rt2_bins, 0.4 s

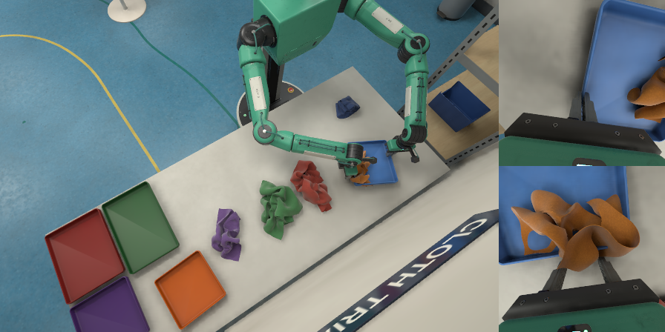R 714 -114 798, 8 15 -99, 89 -46 0, 61. L 762 115 805, -1 -2 -100, -46 -89 2, 4. Base. Camera 846 -720 2015, -31 17 -94, 53 85 -1

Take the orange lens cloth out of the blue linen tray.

0 128 127 128 127 127 128 168 128 128 128 128 128 128 254 128 128 128
